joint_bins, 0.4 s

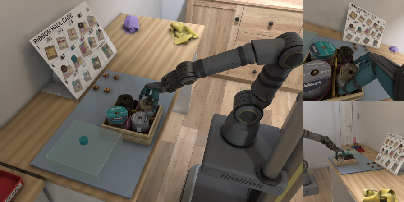R joints -4 -20 15 132 -26 30 80, 423 103 85, 21 32 -92, 83 -55 0, 52, tips 12 -5 104, 13 84 105, 5 36 61. Torso joints 386. Base. Camera 180 770 749, 24 -70 -67, -95 -32 0

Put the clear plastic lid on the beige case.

128 145 145 87 124 161 143 166 128 128 128 128 128 128 128 128 129 128 128 128 128
